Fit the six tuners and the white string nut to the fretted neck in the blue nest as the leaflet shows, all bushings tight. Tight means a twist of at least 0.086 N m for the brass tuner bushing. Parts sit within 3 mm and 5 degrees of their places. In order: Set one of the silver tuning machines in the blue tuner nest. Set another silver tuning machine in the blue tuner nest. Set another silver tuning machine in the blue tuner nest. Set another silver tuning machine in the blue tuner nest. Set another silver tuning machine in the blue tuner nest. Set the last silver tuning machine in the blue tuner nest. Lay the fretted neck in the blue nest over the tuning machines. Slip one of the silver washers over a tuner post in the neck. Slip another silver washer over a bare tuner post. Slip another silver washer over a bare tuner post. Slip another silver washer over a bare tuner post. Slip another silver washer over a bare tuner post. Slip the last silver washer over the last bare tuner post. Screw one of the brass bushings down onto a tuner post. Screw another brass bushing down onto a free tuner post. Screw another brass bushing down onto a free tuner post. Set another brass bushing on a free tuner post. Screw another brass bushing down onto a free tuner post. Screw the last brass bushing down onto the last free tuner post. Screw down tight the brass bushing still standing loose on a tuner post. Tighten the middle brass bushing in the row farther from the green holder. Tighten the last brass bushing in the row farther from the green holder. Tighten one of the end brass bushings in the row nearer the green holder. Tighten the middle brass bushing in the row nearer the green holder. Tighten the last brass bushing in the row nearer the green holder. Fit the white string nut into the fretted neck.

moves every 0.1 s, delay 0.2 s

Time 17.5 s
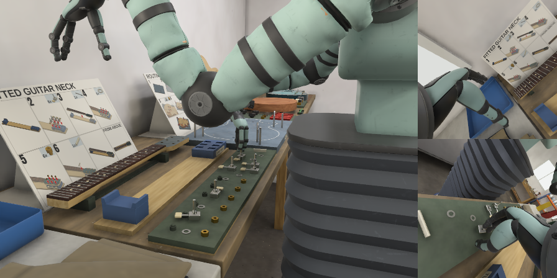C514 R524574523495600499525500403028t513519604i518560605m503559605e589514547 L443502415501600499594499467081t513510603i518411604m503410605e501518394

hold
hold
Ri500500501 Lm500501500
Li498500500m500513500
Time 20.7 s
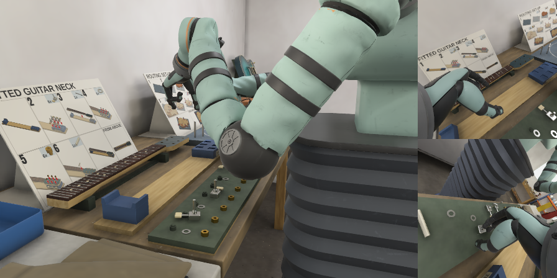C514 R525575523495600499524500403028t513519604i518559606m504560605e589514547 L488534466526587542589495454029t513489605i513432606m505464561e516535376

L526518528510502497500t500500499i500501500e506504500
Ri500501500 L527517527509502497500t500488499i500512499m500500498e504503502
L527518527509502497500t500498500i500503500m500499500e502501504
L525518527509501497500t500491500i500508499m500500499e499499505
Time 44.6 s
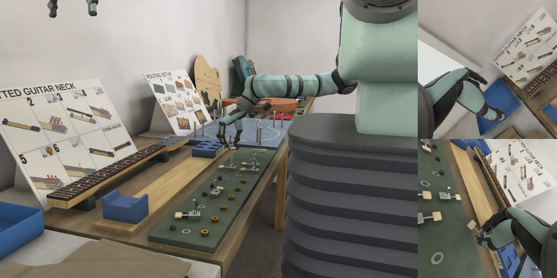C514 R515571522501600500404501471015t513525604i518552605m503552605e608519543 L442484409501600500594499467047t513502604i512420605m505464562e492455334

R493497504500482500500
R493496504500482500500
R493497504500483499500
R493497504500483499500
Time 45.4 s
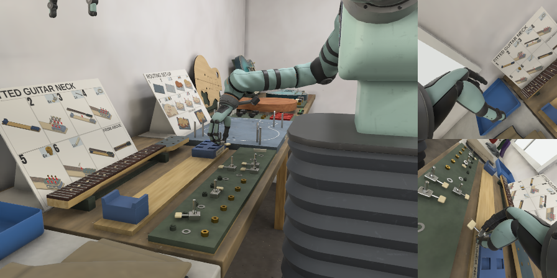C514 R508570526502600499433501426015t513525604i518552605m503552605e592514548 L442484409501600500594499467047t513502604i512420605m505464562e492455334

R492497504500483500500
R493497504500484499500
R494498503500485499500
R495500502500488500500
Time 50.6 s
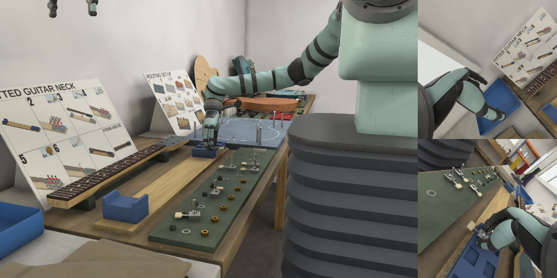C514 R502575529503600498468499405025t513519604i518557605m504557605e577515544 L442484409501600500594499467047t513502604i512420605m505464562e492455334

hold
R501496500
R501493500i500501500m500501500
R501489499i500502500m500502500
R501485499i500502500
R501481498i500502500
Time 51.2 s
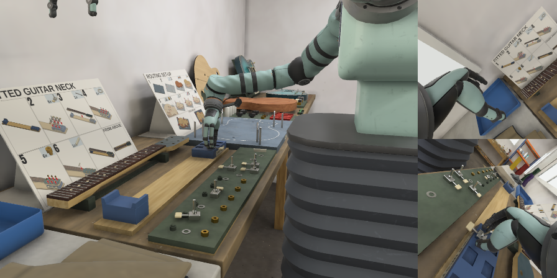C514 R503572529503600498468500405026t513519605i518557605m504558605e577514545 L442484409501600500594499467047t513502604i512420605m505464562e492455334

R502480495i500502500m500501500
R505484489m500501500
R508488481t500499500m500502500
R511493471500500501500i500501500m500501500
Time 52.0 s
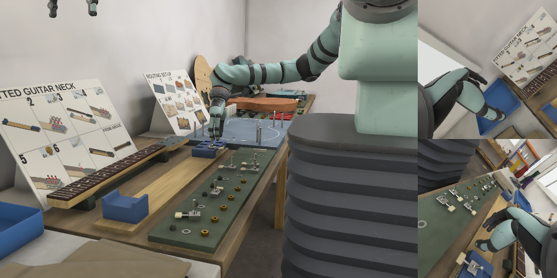C514 R509564512502600499468500405030t512518604i518561605m504561605e584512548 L442484409501600500594499467047t513502604i512420605m505464562e492455334

R514501461500500501500m500501500
R513503465
R511506472
R508510481
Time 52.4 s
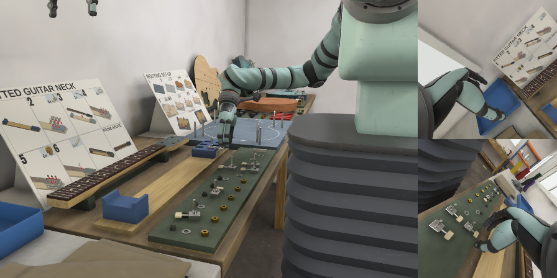C514 R515565495500600500467500405033t512517604i518562605m504562605e587518545 L442484409501600500594499467047t513502604i512420605m505464562e492455334

R504513490
R502514496
R502513498
R502509499
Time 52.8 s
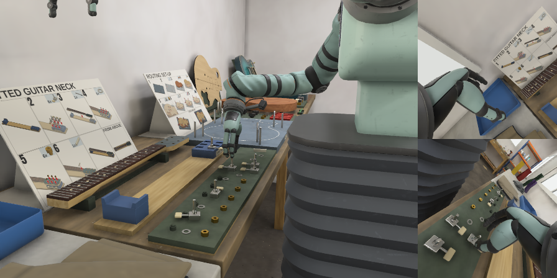C514 R517571490501600499468499405033t512517604i518562605m504562605e588522542 L442484409501600500594499467047t513502604i512420605m505464562e492455334

R501504500
hold
R501499500
hold
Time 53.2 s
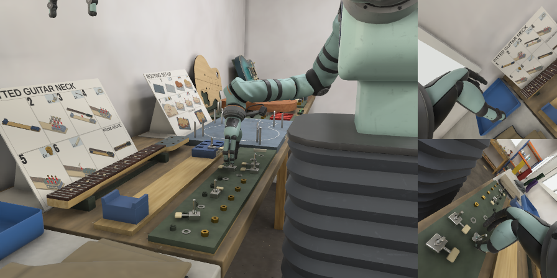C514 R517574490500600499468499405033t512517604i518562605m504562605e589523541 L442484409501600500594499467047t513502604i512420605m505464562e492455334

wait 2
R501500500i500499500
R501501500t500501500
R501504500m500499500
R501507500m500499500
R501508500t501505499i500497499m500498499
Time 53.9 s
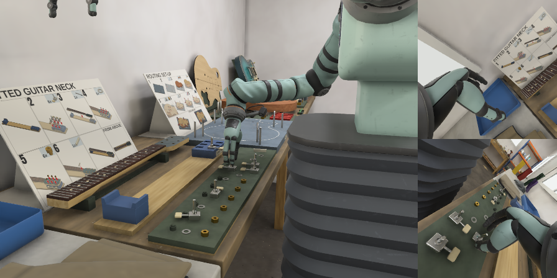C514 R517575490500600499468499405032t512517604i518562605m504562605e589523540 L442484409501600500594499467047t513502604i512420605m505464562e492455334

R501508499t500501500i500499500m500499500
R501505500t500504500i500498500m500499500
R501502500t500506499i499496500m500498500
Rt500499500i499500500m500499500
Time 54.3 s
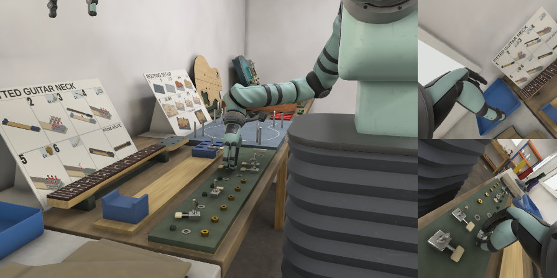C514 R517579490501600499468499405028t513520604i518560605m504561605e589525539 L442484409501600500594499467047t513502604i512420605m505464562e492455334

Ri500501500
Rt500500501i500498500m500498500
Rt500503500i500496500m500496500
Rt500504500m500495500
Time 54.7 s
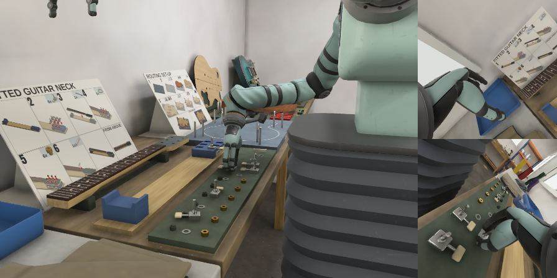C514 R517579490501600499468499405026t513520604i518559605m504559605e589525539 L442484409501600500594499467047t513502604i512420605m505464562e492455334

Rt500505500i500496500m500496500
R501499500i500496500m500495500
Rt500499500i500495500m500495500
Rt500502500i500498500m500499500
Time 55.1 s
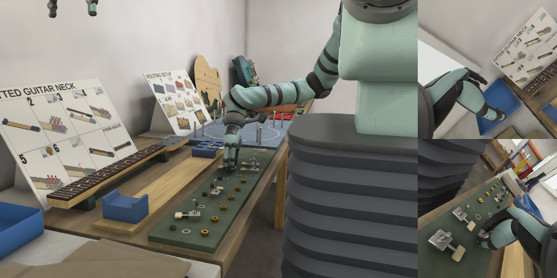C514 R517579490500600499468499405018t513524605i517555605m504554605e589525539 L442484409501600500594499467047t513502604i512420605m505464562e492455334

Rt501509497i500496498m500499499
Rt502517495i500493497m500498498
Rt502518494i500491497m500496498
Rt501516495m500495498
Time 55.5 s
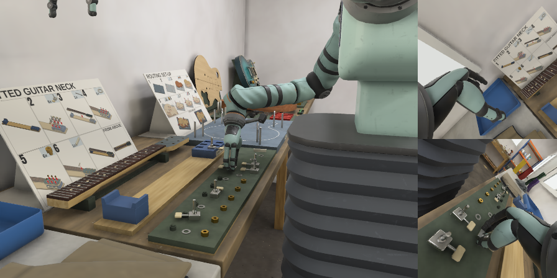C514 R517579490500600499468499405016t513525604i518553605m504554605e589525539 L442484409501600500594499467047t513502604i512420605m505464562e492455334

Ri499490497
R501496500
R501492500
R501486500
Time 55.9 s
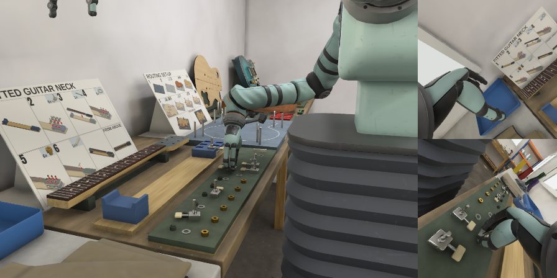C514 R517579490500600499468499405015t513526604i517554605m503554605e589525539 L442484409501600500594499467047t513502604i512420605m505464562e492455334

R501481500
R500478502
R499477505e498491507
R498479512500499500500
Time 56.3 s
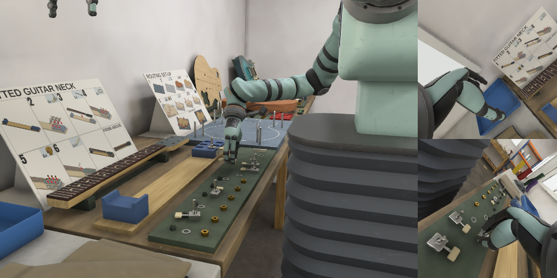C514 R517572490500600499468499405015t513526604i517554605m503554605e589521542 L442484409501600500594499467047t513502604i512420605m505464562e492455334

R496483519
R493487527
R491490532
R491492534
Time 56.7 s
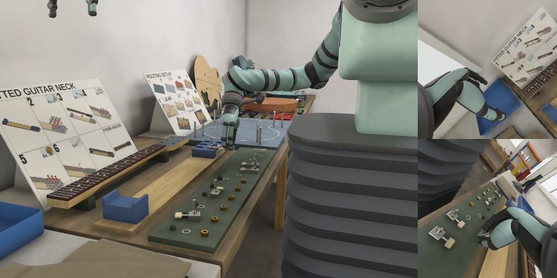C514 R514564499500600499468499405015t513526604i517554605m503554605e588516546 L442484409501600500594499467047t513502604i512420605m505464562e492455334

R491492535
R491493536500499500500
R491494536
R492496536
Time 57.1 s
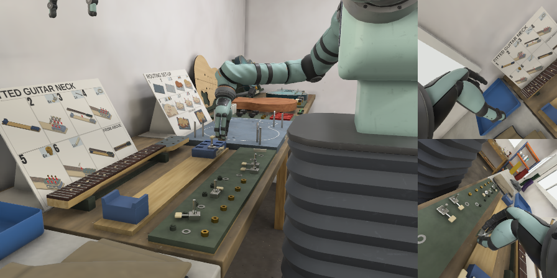C514 R510561514500600499469499405015t513526604i517554605m503554605e586511549 L442484409501600500594499467047t513502604i512420605m505464562e492455334

R492497535
R491498535501499501500
R491499535
R491500535
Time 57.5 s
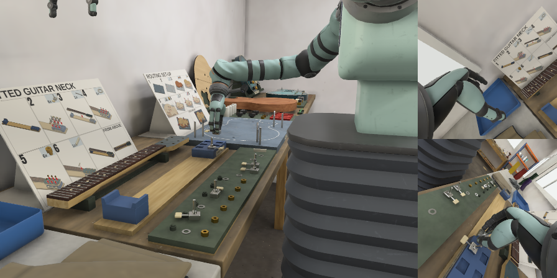C514 R505561531500600498470498405015t513526604i517554605m503554605e582508550 L442484409501600500594499467047t513502604i512420605m505464562e492455334

R491500534
R492502531
R493505527501499500500
R495510519
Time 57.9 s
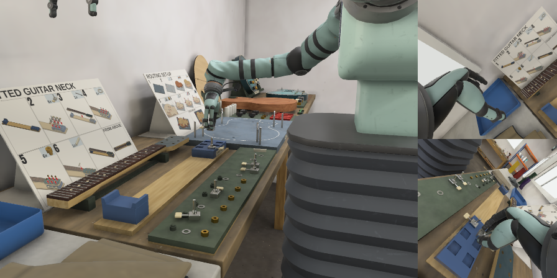C514 R501562546500600498470498405015t513526604i517554605m503554605e574506549 L442484409501600500594499467047t513502604i512420605m505464562e492455334

R498514510
R499515504
R500514501
R501511499
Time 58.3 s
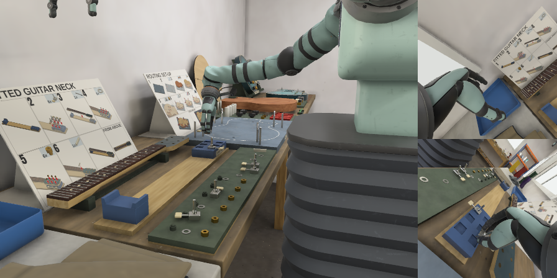C514 R499568552500600498471498404015t513526604i517554605m503554605e567507546 L441484409501600500594499467047t513502604i512420605m505464562e492455333

R501508499
R501504499
R501501499t500514495
hold
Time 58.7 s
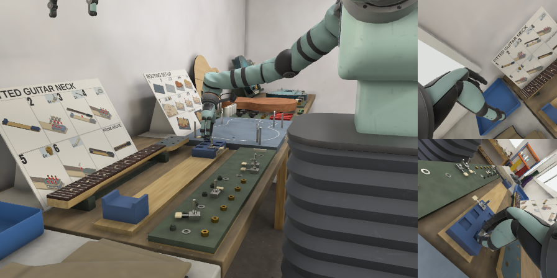C514 R499572552500600499471499404015t513526604i517554605m503554605e566508544 L442484409501600500594499467047t513502604i512420605m505464562e492455333

hold
hold
hold
R501499500
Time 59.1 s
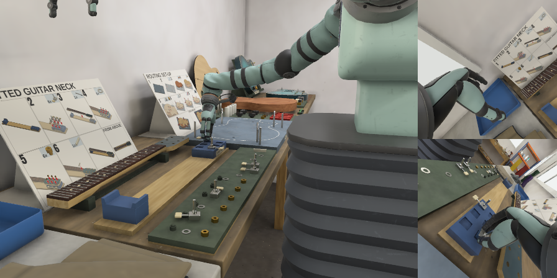C514 R499573552500600499471499404015t512526604i517553605m503554605e565508544 L442484409501600500594499467047t513502604i512420605m505464562e492455333

R501500500499500500500
hold
R500500499499500501500
R500501499
R501500499
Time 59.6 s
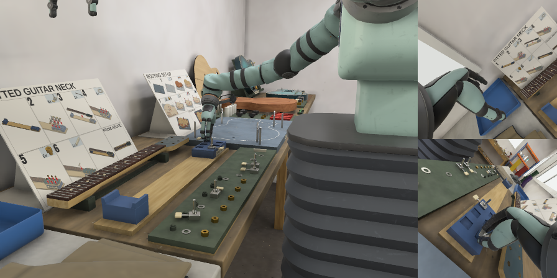C514 R499573552500600498471498404015t512526604i517553605m503554605e564509543 L442484409501600500594499467047t513502604i512420605m505464562e492455333

R501500500
R501500500
hold
hold
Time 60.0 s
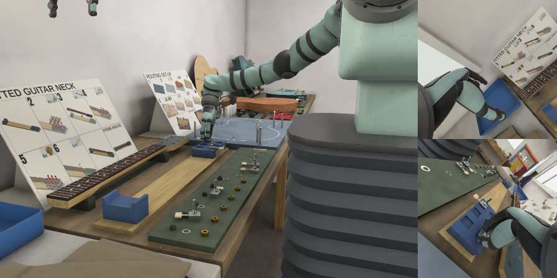C514 R499574552499600497471497404015t512526604i517553605m503554605e564509543 L442484409501600500594499467047t513502604i512420605m505464562e492455333

R501500499
hold
R502499499
hold
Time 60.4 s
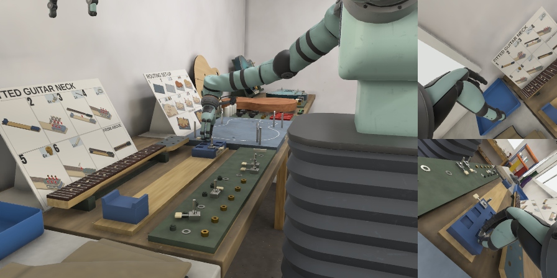C514 R499574552499600497471497404015t512526604i517553605m503553605e564509543 L442484409501600500594499467047t513502604i512420605m505464562e492455334

R502499499500501500500
hold
Rt502514496
hold
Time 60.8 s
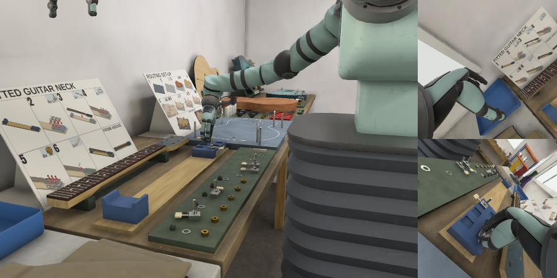C514 R499574552499600498470497405015t512526604i517553605m503554605e565509543 L441484409501600500594499467047t513502604i512420605m505464562e492455334

hold
hold
hold
hold
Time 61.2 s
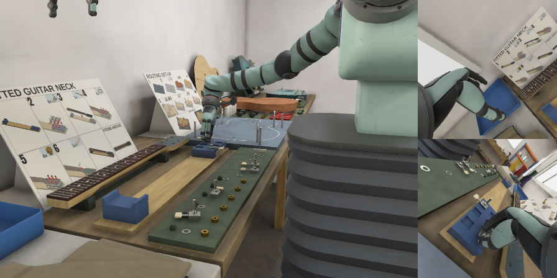C514 R499574552499600497470497405015t512526604i517553605m503553605e565509543 L442484409501600500594499467047t513502604i512420605m505464562e492455333

R502498499499500499500
hold
R501498499500500498500
R501498499499500497500
R501498499498500496500
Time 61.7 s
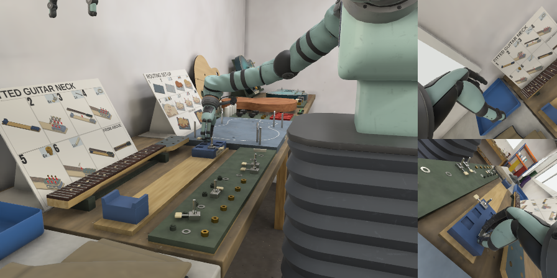C514 R500574552500600497470497405015t512526604i517553605m503553605e564509543 L441484409501600500594499467047t513502604i512420605m505464562e492455333

R501498499499500496500
R501498499499500496500
R501498499499501497500
hold
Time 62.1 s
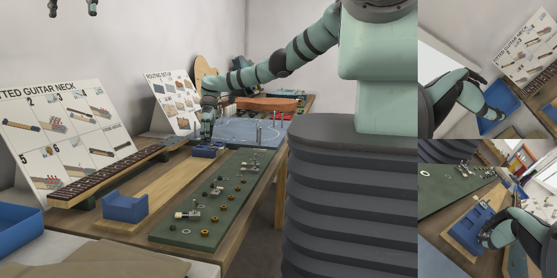C514 R499574552506600494470496405015t512526604i517553605m503553605e558507541 L441484409501600500594499467047t513502604i512420605m505464562e492455333

hold
Rt502511497i500492498m500496499
R502498499t501504499i500497499m500499499
Rt500499500i500501500m500501500
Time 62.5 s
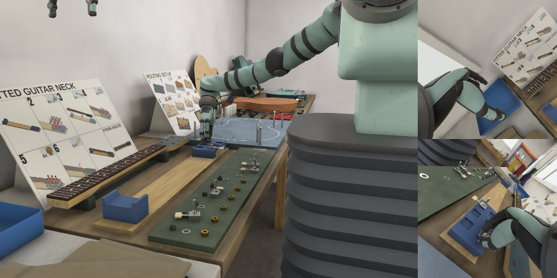C514 R499574552508599494469496405015t512525604i517553605m503553605e557507540 L442484409501600500594499467047t513502604i512420605m505464562e492455333

Rt500499500i500501500m500501500
Rt500498500i500502500m500502500
Rt500498500i500502500m500503500
Rt500497500i500503500m500503500
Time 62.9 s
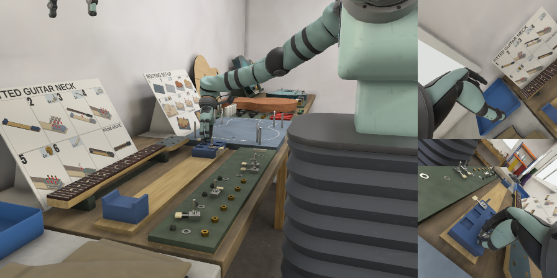C514 R499574552508599494469496405019t512524604i517555605m503555605e557507540 L442484409501600500594499467047t513502604i512420605m505464562e492455333

hold
Rt501498500
Ri501501500
Rm500501500
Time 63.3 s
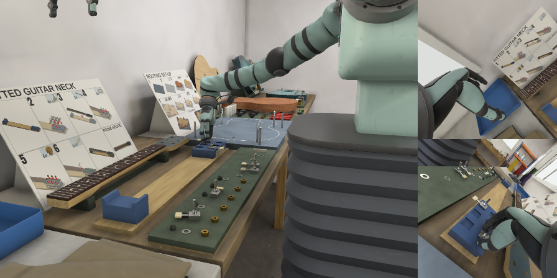C514 R500574552508599494469496405025t512520604i517558605m503558605e557507540 L442484409501600500594499467047t513502604i512420605m505464562e492455333

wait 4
R502498499
hold
hold
R502497499
R502494499
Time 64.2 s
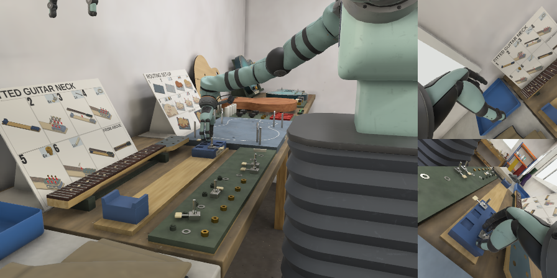C514 R500574552508599494469496405026t512520604i518558605m503559605e558507540 L442484409501600500594499467047t513502604i512420605m505464562e492455333

R502489499
R502485499501500501500t500499500i500501500m500501500
R503481497502500502500
R505478494502500503500t500498500i500502500
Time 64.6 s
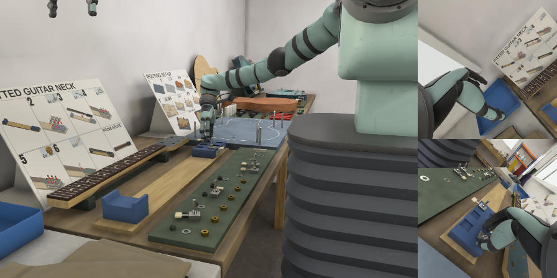C514 R500571552508600494469497405026t512520604i518558605m503559605e561507543 L441484409501600500594499467047t513502604i512420605m505464562e492455333

R509479487502499504500i500501500
R514484479501499503500i500501500m500501500
R519490471500500502500
R522493465t500499500i500501500m500501500
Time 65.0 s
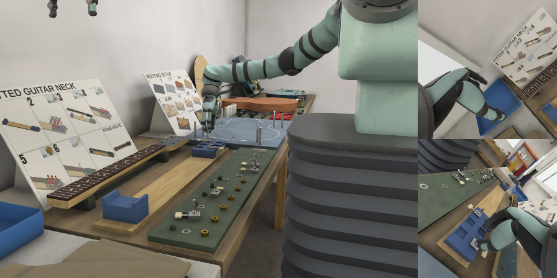C514 R502563548503600498470499405028t512519604i518560605m503560605e575507549 L442484409501600500594499467047t513502604i512420605m505464562e492455333

R524495462499499501500
R525497461t500499500i500501500m500501500
R525498461499499500500
R524500461t500499500i500501500
